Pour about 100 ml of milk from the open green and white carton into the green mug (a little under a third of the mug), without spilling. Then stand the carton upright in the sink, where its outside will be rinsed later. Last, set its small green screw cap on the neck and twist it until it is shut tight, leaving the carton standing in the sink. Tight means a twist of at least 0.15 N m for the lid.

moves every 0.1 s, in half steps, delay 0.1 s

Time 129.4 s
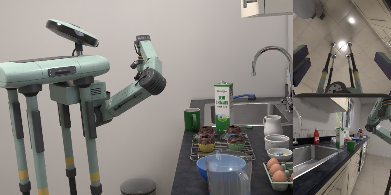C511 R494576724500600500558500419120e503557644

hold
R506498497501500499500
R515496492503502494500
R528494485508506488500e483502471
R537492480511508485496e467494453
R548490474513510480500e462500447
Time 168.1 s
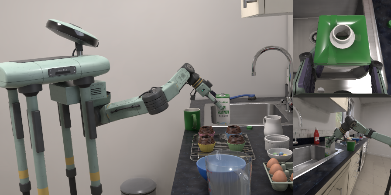C511 R587602703567573488482500402066e504577632

R499552499
R497544497
R496536499
R496526502
R499516501
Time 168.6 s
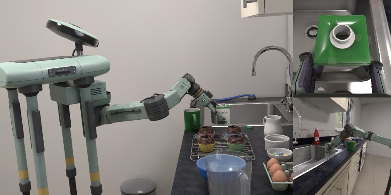C511 R587615703567574488482500402066e505584631

R497506500
hold
hold
hold
R500498500
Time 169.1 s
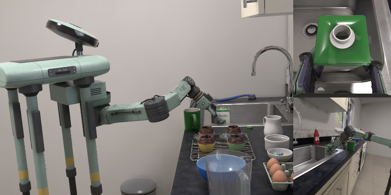C511 R587618703566574488482500402066e505585630

R501502501
R500504503
R499504501
R497502500
R497500500
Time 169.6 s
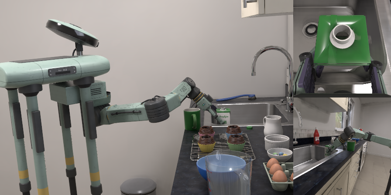C511 R587620703566574488482500402066e505586631

hold
hold
hold
R499498499
R499502499
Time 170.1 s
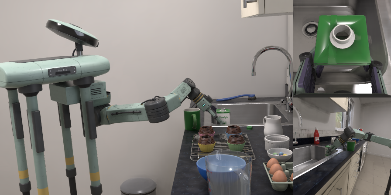C511 R587620703566574488482500402066e505586631

hold
hold
hold
R500504500
R500506500
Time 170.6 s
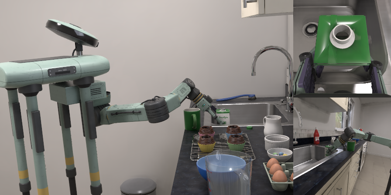C511 R587620703567574488482500402066e505586630

hold
hold
R500502500
R501502499500500500530
hold
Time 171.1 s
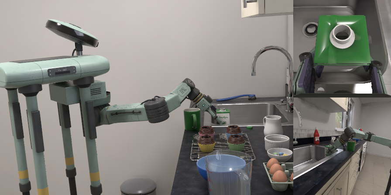C511 R587620703567573488482500402066e505586631

hold
hold
hold
hold
hold
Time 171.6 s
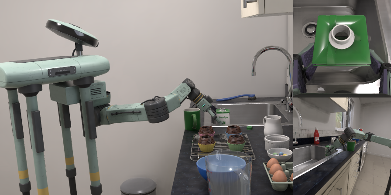C511 R587621703567573488482500402096e505586630

hold
R496490502
R490480505
R488466508
R486458506
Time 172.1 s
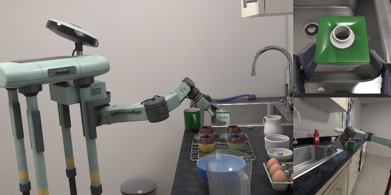C511 R586619703567573488482500402096e505585631

R485446505
R484436499500500500497e496472504
R485430492500502503500e494472503
R488430484502506507495
R496434478502514513500
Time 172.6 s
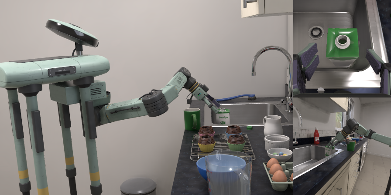C511 R583606704567573488482500402094e504578631

R503440473505522518496
R511460470505526521500
R517482467507528522495
R521498462507530520500
R524502462506530517494
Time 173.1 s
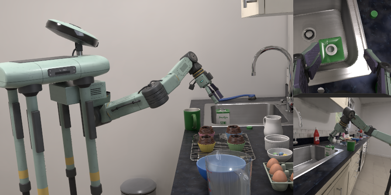C511 R584592696550584481464500407083e505570637

R528504460508530515500
R531506458509532514494
R532510456509532514500
R531508458508532512495
R528510458506532511500
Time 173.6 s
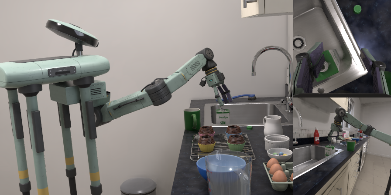C511 R591593686531592476439500421073e509569644

R528512455508534510495
R529512456509534508500
R528510460509534505494
R527512462507534504500
R527512462509534502495
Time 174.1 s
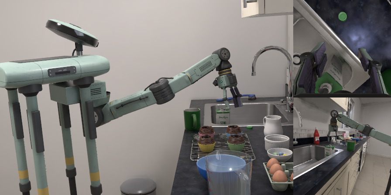C511 R598596674515596477418499443062e513569652

R525514463508534500500
R522516464510534495497
R521518468511532494500
R520520472513532495497
R520522475514534494500
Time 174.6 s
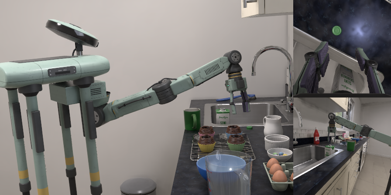C511 R604600665509598482405503470054e516571658

R519524476514534494497
R516524477514532494500
R515524478515530492500
R513520482512526492500
R511516485511522494497
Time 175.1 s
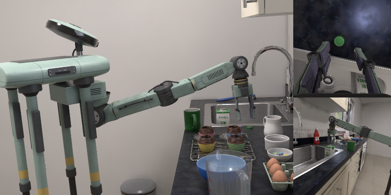C511 R609606658510599493401510501048e517574659

R508514491508518494500
R505512491507514495500
hold
hold
hold
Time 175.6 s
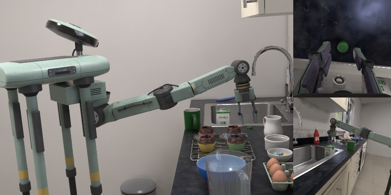C511 R611609656513599498402514516045e516577655

hold
hold
hold
R500502500
hold
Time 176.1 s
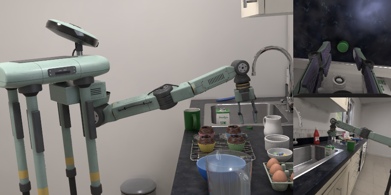C511 R611609656514599498402514516045e516577655

hold
hold
R501504501
R501506501500500500497
R501510501500500503500
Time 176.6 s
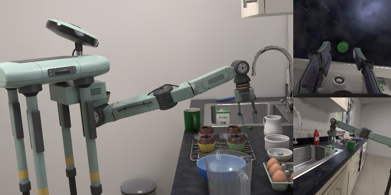C511 R611610656514599498402514516045e516577655

R500512500500500503495
R500516500502500504500
R500520497
R500518500499500504500
R500514500499500504497
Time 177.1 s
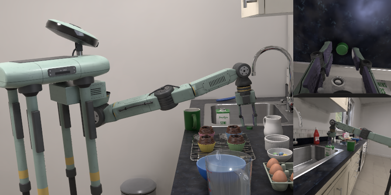C511 R611614656511599499402511516040e517578656

R501508501
R501508499
R500504500501500501500
hold
hold
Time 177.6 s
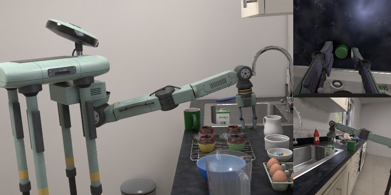C511 R611616656509600499402509516037e518579659

hold
R501500499499500499463
hold
R501500499
hold
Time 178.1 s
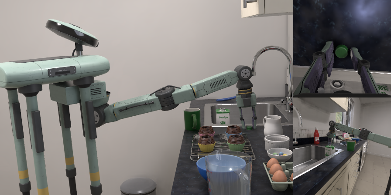C511 R611616656509600499402509516031e518579659

hold
hold
hold
R499492501501498499500
R496484502500494497500
